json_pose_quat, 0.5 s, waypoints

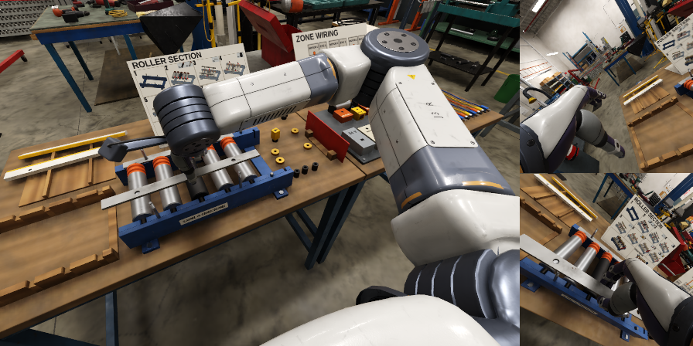R 495 -53 182, 0 0 -100, 100 0 0, 20, tips 14 30 124, 24 64 125, 6 65 126, -10 43 56, -22 42 51. L 441 394 374, 42 0 -91, -91 0 -42, 96, tips 15 12 123, 21 -106 124, 4 -106 125, -13 -107 122, -28 -104 102. Base. Camera 122 -37 543, 61 -31 -72, -45 -89 0
{"right": {"position": [0.495, -0.053, 0.182], "rotation": [0.000, -0.706, -0.708, -0.001], "gripper": 0.020, "thumb": [0.014, 0.030, 0.124], "index": [0.024, 0.064, 0.125], "middle": [0.006, 0.065, 0.126], "ring": [-0.010, 0.043, 0.056], "little": [-0.022, 0.042, 0.051]}, "left": {"position": [0.441, 0.394, 0.374], "rotation": [0.152, -0.690, 0.691, -0.152], "gripper": 0.096, "thumb": [0.015, 0.012, 0.123], "index": [0.021, -0.106, 0.124], "middle": [0.004, -0.106, 0.125], "ring": [-0.013, -0.107, 0.122], "little": [-0.028, -0.104, 0.102]}, "base": [0.000, 0.000, 0.000]}

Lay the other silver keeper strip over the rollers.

{"right": {"position": [0.495, -0.052, 0.183], "rotation": [-0.001, -0.706, -0.708, 0.001], "gripper": 0.005, "thumb": [0.015, 0.038, 0.122], "index": [0.023, 0.060, 0.123], "middle": [0.006, 0.060, 0.124], "ring": [-0.011, 0.043, 0.056], "little": [-0.021, 0.042, 0.051]}, "left": {"position": [0.441, 0.395, 0.374], "rotation": [0.153, -0.690, 0.691, -0.153]}, "base": [0.000, 0.000, -0.010]}
